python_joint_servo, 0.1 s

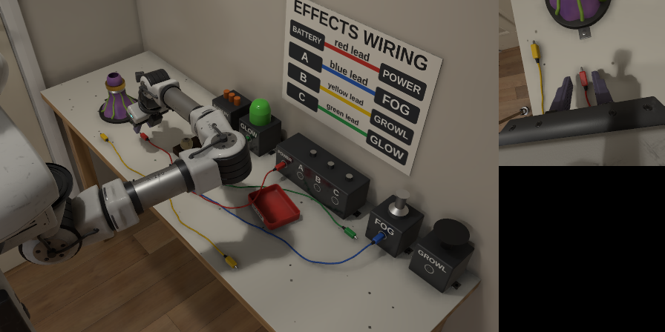R joints 21 97 -92 108 -81 56 -6, 638 374 51, -2 50 -87, 100 3 0, 34. Torso joints 504. Base. Camera 130 -705 923, 48 57 -67, 76 -65 -1
arm.servo_j([0.362, 1.688, -1.605, 1.883, -1.418, 0.983, -0.097])
arm.gripper.move(0.034)
torso.move(0.504)
base.move(0.000, 0.000, 0.000)

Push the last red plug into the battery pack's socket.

arm.servo_j([0.362, 1.689, -1.605, 1.885, -1.421, 0.981, -0.098])
